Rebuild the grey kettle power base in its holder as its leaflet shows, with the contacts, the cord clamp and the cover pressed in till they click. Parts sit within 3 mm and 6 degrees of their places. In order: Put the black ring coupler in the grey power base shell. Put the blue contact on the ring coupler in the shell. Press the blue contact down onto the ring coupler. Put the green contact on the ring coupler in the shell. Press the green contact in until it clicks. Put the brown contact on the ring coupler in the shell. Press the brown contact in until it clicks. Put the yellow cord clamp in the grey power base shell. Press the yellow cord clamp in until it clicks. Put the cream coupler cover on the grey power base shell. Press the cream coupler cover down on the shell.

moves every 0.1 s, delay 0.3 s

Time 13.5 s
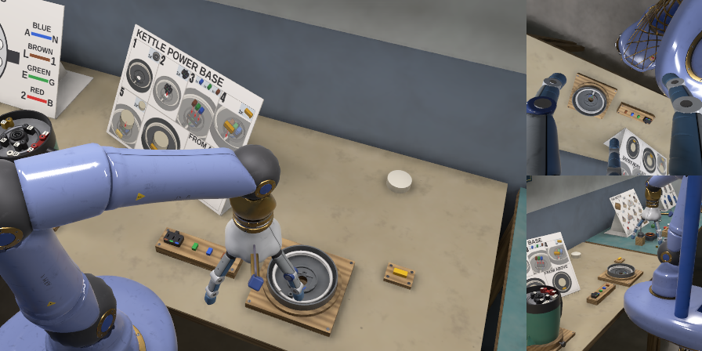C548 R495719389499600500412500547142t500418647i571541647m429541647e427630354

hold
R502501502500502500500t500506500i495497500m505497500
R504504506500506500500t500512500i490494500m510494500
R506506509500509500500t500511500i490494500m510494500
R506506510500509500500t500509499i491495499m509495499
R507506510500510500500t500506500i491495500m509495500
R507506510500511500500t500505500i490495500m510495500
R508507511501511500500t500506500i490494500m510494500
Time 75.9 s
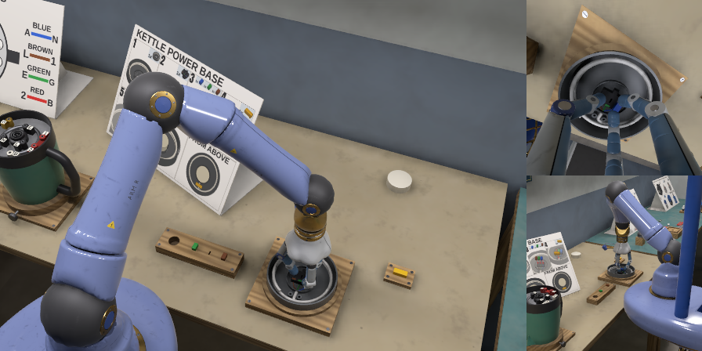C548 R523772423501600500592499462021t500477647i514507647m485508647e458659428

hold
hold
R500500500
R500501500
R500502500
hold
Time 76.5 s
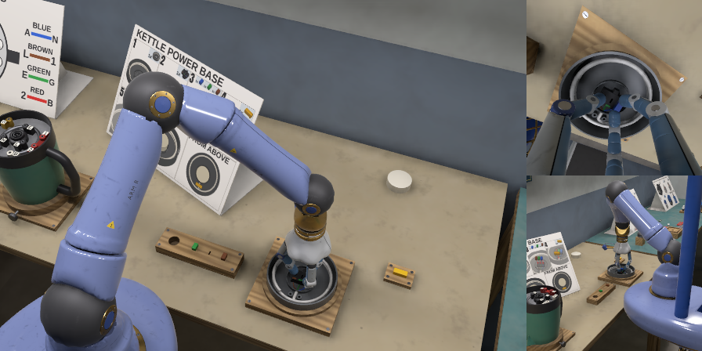C548 R523772423501600500592499462021t500477647i515508647m486509647e458659428

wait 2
Ri499499500m502499499
Ri500499500m501500500
Rt500499500i501501500m499500500
Rt500498500i501502500m499501500
Rt500497500i502502500m498501500
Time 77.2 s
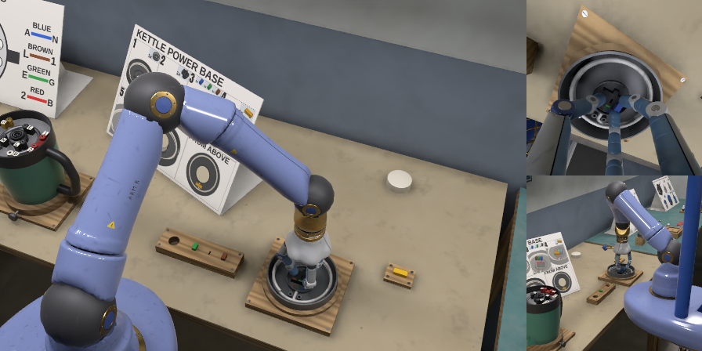C548 R523772423501600500592499462022t500477647i515508647m485509647e458659428

Ri503502500m498502500
R500499500t500499500i502501500
R500493500t500502500i503501500m498502500
R500486500i503501499m497501499
R498483500t500502500
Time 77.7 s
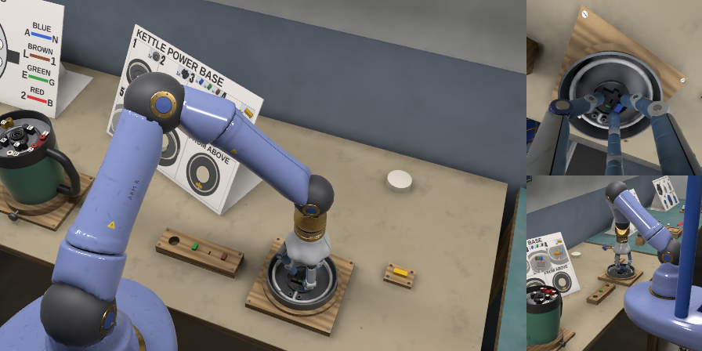C548 R523772423501600500592499462028t500474647i517510647m483510647e458659428

R496482501
R491486503
R486491505
R481496506
R478499507
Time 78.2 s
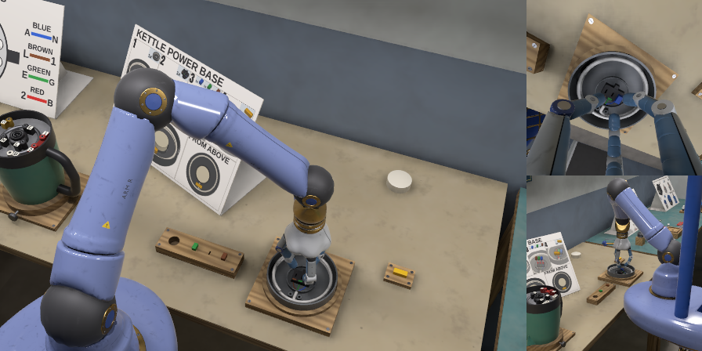C548 R521764424501600500592499462030t500477647i520511646m480512647e453654425

R477500508
R476500508e481495501
R475499509
R474499510
R473500509
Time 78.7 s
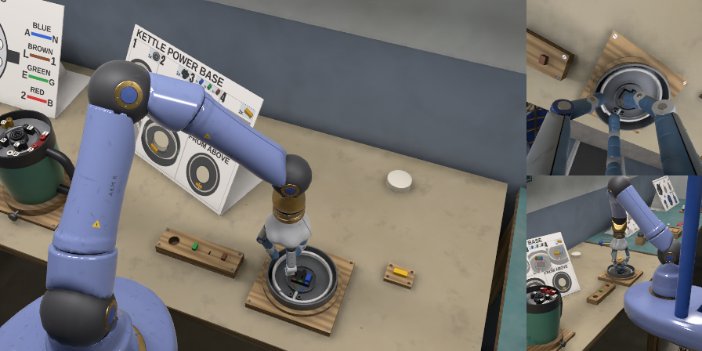C548 R510763428501600500592499462031t500477647i520512646m480512647e444650425

R472500509
R471500509
R471500510
R472500510
R471500510e480497495
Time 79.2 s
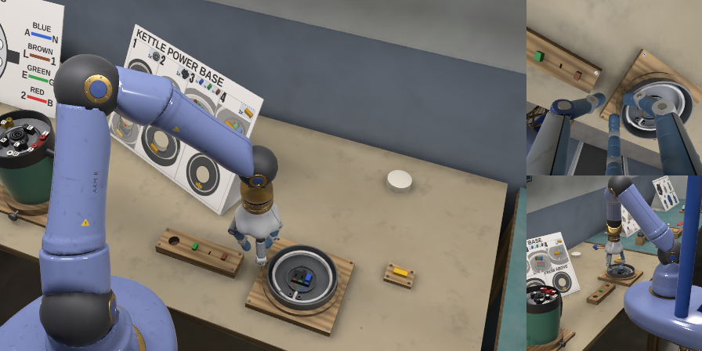C548 R495763433501600500592499462031t500477647i520512646m480512647e432646422

R472500509e480498495
R473501509e482498495
R475500509e484498494
R475500508e485498494
R476500507e486498494
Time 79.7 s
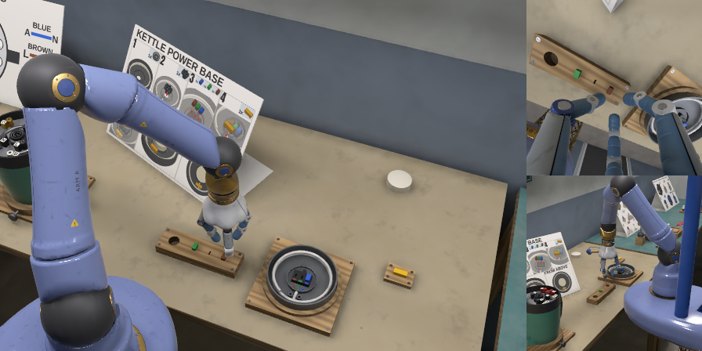C548 R479763439501600500592499462031t500477647i520512646m480512647e421645419

R478501507e488499495
R481503506e490501498
R484506505
R489512504
R494516502
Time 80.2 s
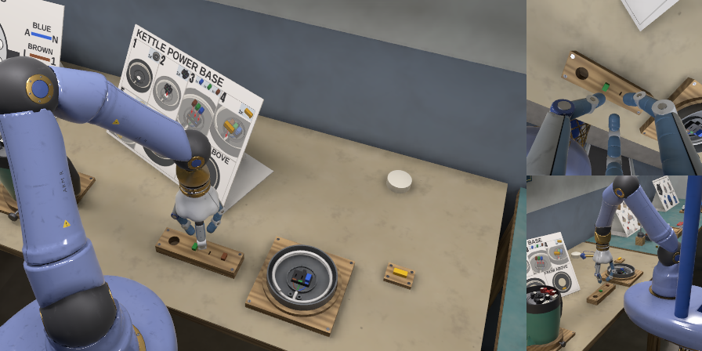C548 R466764444501600500592499462031t500477647i520512646m480512647e413644417

R498516501
R500515500
R500509500
R500503500
hold
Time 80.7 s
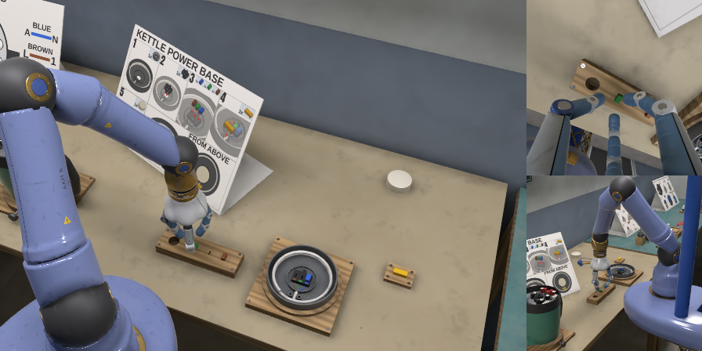C548 R462771445501600500592499462031t500477647i520512646m480512647e413648422

hold
hold
R500501500
R501503501
R501504501
R500504500
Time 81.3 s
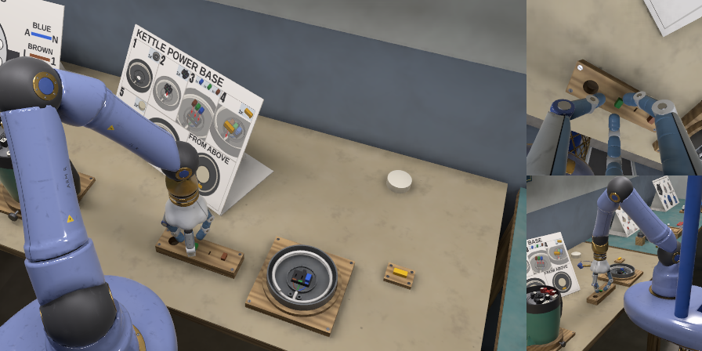C548 R462773445501600500592499462031t500477647i520512646m480512647e414648422

R500503500
R500502500
R500502500
hold
hold
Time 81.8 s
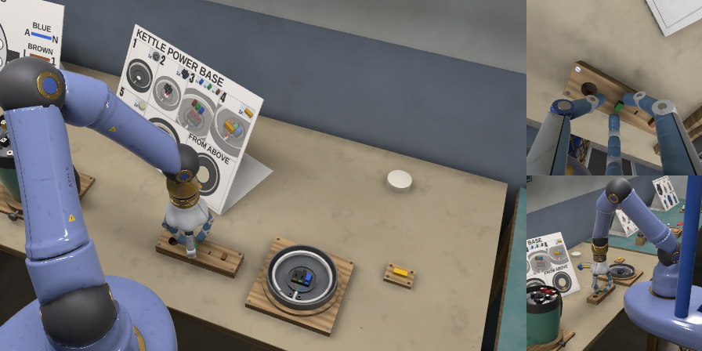C548 R462775445501600500592499462031t500477647i520512646m480512647e415649424

hold
hold
Ri498499501m502499501
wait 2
Ri498499500
Ri498499500
Ri498499500
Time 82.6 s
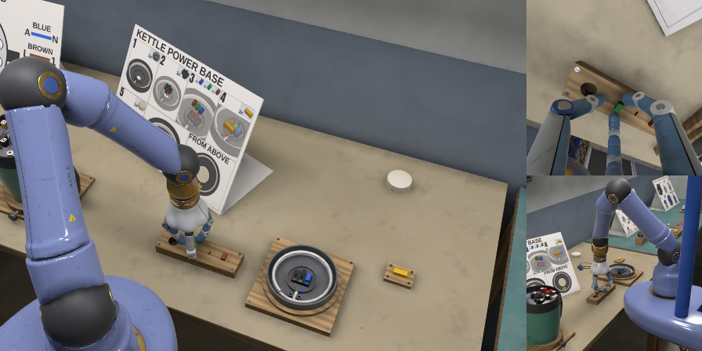C548 R462775445501600500592499462028t500477647i518510647m481511647e415649424

Ri498499500
Ri497499500
Ri497498499
hold
hold
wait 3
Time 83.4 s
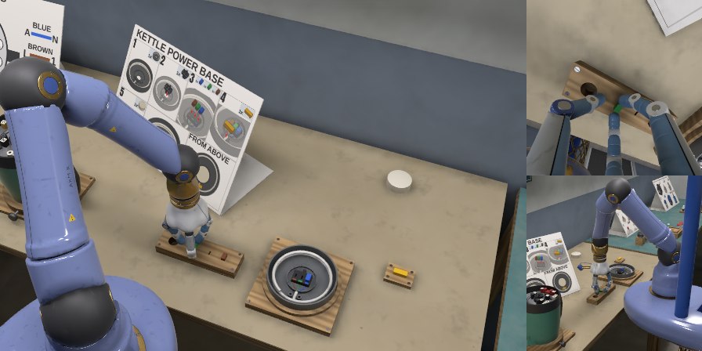C548 R462775445501600500592499462025t500477647i514508647m481511647e415649424

R500500500
R500499500
hold
R500498500
R500497500m501500500
hold
R500498500
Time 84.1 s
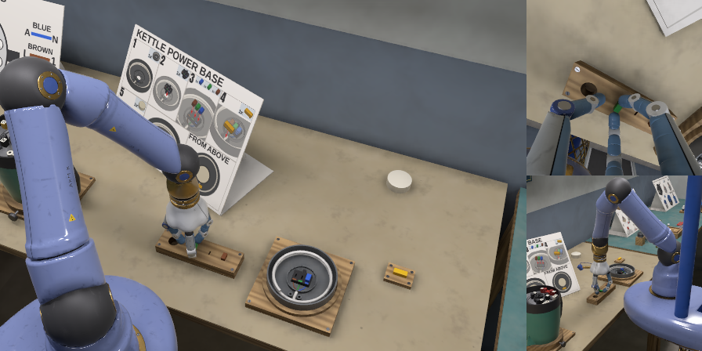C548 R462775445501600500592499462025t500477647i514508647m481511648e415649423

hold
hold
hold
hold
hold
